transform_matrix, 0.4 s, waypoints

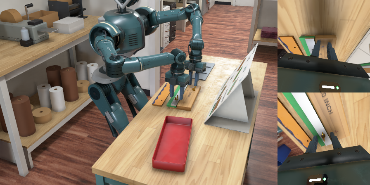R 468 -220 47, 0 0 -100, 99 -10 0, 42. L 481 -33 38, 3 -21 -98, 99 -10 5, 23. Base. Camera 991 -1452 760, -46 76 -46, 86 50 -3
right matrix: 0.102 0.995 0.001 0.468 0.995 -0.102 -0.002 -0.220 -0.002 0.001 -1.000 0.047; gripper: 0.042
left matrix: 0.107 0.994 0.030 0.481 0.973 -0.098 -0.207 -0.033 -0.203 0.052 -0.978 0.038; gripper: 0.023
base: 0.000 0.000 0.000

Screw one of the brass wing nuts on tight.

right gripper: 0.001
left matrix: 0.108 0.994 0.032 0.481 0.974 -0.100 -0.204 -0.032 -0.200 0.053 -0.978 0.034
